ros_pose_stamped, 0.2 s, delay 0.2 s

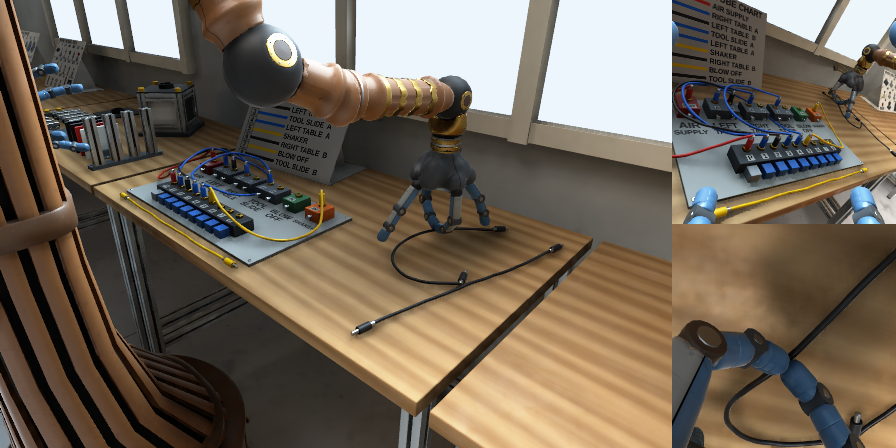R 581 -497 40, 0 0 -100, -43 -90 0, 0, tips 0 -9 165, 121 0 174, 1 9 166, -129 0 171. L 123 296 244, 84 -55 1, -19 -26 95, 195, tips 0 110 179, 110 0 179, 0 -109 179, -109 0 179. Camera -220 -1006 505, 63 64 -44, 72 -70 0
right_pose: {position: {x: 0.5813, y: -0.4969, z: 0.0396}, orientation: {x: 0.975, y: -0.220, z: -0.001, w: 0.001}}
right_gripper: {position: 0.0000}
right_thumb: {thumb_x: 0.0000, thumb_y: -0.0085, thumb_z: 0.1652}
right_index: {index_x: 0.1212, index_y: 0.0001, index_z: 0.1741}
right_middle: {middle_x: 0.0009, middle_y: 0.0091, middle_z: 0.1656}
right_ring: {ring_x: -0.1289, ring_y: -0.0002, ring_z: 0.1710}
left_pose: {position: {x: 0.1231, y: 0.2957, z: 0.2445}, orientation: {x: 0.664, y: 0.228, z: 0.437, w: 0.562}}
left_gripper: {position: 0.1954}
left_thumb: {thumb_x: 0.0000, thumb_y: 0.1098, thumb_z: 0.1786}
left_index: {index_x: 0.1101, index_y: 0.0000, index_z: 0.1786}
left_middle: {middle_x: 0.0000, middle_y: -0.1094, middle_z: 0.1794}
left_ring: {ring_x: -0.1093, ring_y: 0.0000, ring_z: 0.1793}

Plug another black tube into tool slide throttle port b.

right_pose: {position: {x: 0.5889, y: -0.5004, z: 0.0208}, orientation: {x: 0.980, y: -0.200, z: 0.002, w: 0.001}}
right_thumb: {thumb_x: 0.0000, thumb_y: -0.0018, thumb_z: 0.1607}
right_index: {index_x: 0.1211, index_y: 0.0001, index_z: 0.1738}
right_middle: {middle_x: 0.0004, middle_y: -0.0002, middle_z: 0.1592}
right_ring: {ring_x: -0.1286, ring_y: -0.0002, ring_z: 0.1712}
left_pose: {position: {x: 0.1232, y: 0.2956, z: 0.2445}, orientation: {x: 0.663, y: 0.229, z: 0.437, w: 0.563}}
left_thumb: {thumb_x: 0.0000, thumb_y: 0.1103, thumb_z: 0.1787}
left_index: {index_x: 0.1102, index_y: 0.0000, index_z: 0.1785}
left_middle: {middle_x: 0.0000, middle_y: -0.1098, middle_z: 0.1792}
left_ring: {ring_x: -0.1099, ring_y: 0.0000, ring_z: 0.1795}
